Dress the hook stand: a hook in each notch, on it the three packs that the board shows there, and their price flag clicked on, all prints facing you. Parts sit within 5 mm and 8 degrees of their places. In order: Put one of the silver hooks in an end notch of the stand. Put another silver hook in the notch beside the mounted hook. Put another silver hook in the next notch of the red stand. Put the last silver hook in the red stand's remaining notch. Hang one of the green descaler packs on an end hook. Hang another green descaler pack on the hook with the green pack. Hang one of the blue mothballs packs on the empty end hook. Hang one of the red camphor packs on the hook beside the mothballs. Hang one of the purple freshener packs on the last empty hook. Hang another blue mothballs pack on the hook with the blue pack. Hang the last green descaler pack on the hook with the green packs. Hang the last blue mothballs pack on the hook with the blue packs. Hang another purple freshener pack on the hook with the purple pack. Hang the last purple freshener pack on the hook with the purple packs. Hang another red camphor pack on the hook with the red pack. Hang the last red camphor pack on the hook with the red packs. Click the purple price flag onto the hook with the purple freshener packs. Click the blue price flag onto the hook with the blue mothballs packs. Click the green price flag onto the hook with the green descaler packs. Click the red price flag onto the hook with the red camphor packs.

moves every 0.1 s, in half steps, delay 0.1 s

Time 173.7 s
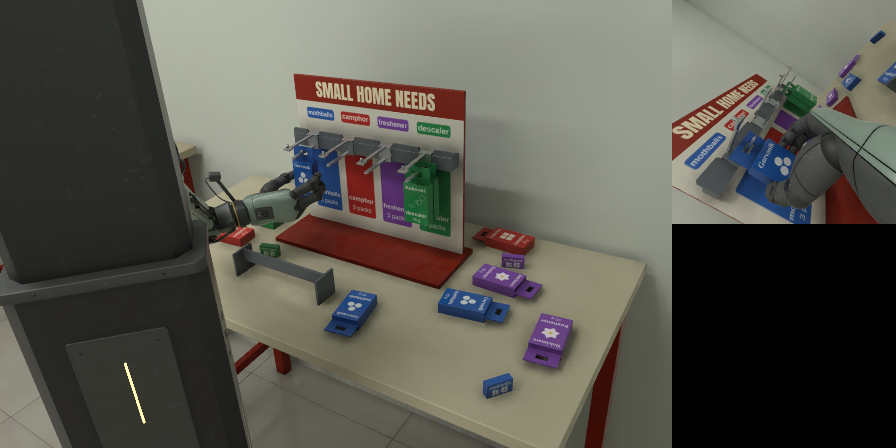C528 R468650591557489582582502443052t520519649i531590650m508590650r487552568e408597505

R506500508
R506500511
R506500511
R506500508
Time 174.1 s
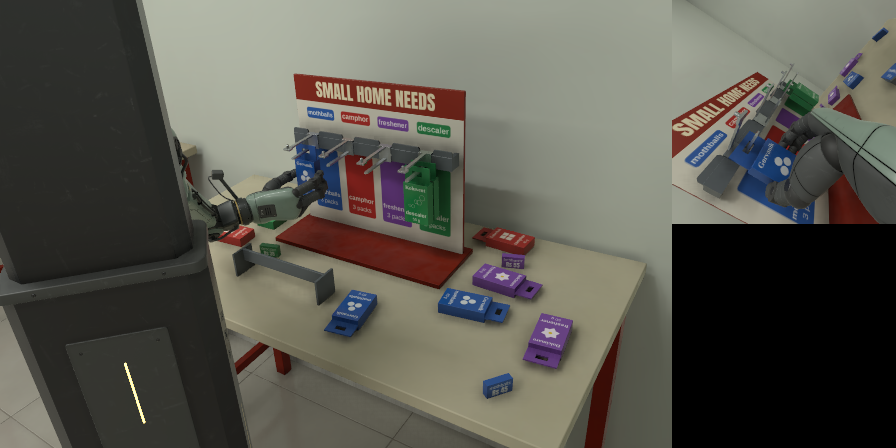C528 R470650593557489582582502443052t520519649i531590650m508590650r487552568e408596508

R506498508
R506498508
R506500508
R504500509
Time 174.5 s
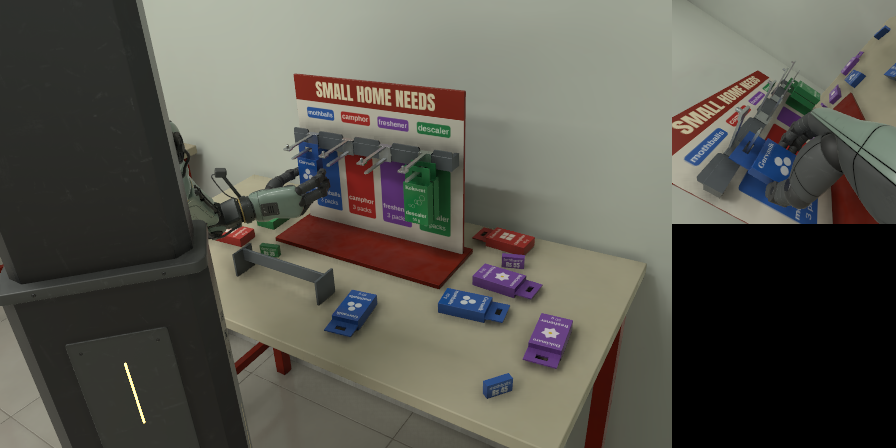C528 R471650595557489582582502443052t520519649i531590650m508590650r487552568e409595511

R506500511
R507500510t502516498i500492499m499492498
R507500510e504496515
R505504506
